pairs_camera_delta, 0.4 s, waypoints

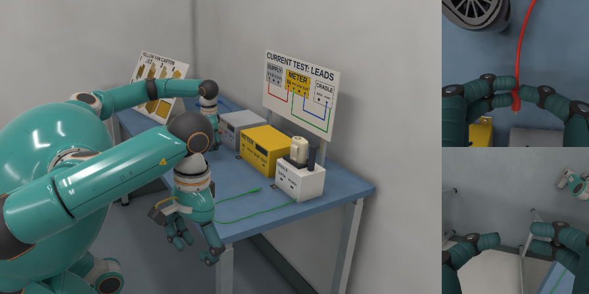R -48 192 673, -1 90 43, -71 -31 63, 33, tips 0 -26 130, 12 24 131, -12 24 131. L -44 7 1427, 0 90 44, -52 -38 77, 2, tips 0 12 129, 12 -7 131, -12 -9 131. Base. Camera 668, 1 -90 -43

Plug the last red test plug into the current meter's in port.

R: position x=+0 y=+0 z=+0 rotation rx=+0.0 ry=+0.8 rz=+0.4 grip=+1 thumb thumb_x=+0 thumb_y=+0 thumb_z=+0 index index_x=+0 index_y=+0 index_z=+0 middle middle_x=+0 middle_y=+0 middle_z=+0 | L: position x=+59 y=-3 z=+6 rotation rx=-1.0 ry=+10.5 rz=+6.8 grip=-2 thumb thumb_x=+0 thumb_y=-19 thumb_z=-14 index index_x=+0 index_y=+16 index_z=-10 middle middle_x=+0 middle_y=+18 middle_z=-11
